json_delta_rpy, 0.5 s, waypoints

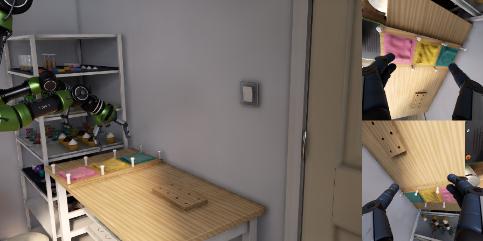R 420 -171 1015, 32 14 -94, -92 30 -26, 99, tips 0 -59 146, 12 58 147, -12 58 147. L 420 185 1041, 27 7 -96, 94 18 28, 109, tips 0 64 146, 12 -63 146, -12 -63 147. Base. Camera -183 -1423 1383, 59 78 -21, 80 -60 -3

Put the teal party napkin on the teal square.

{"done": true}
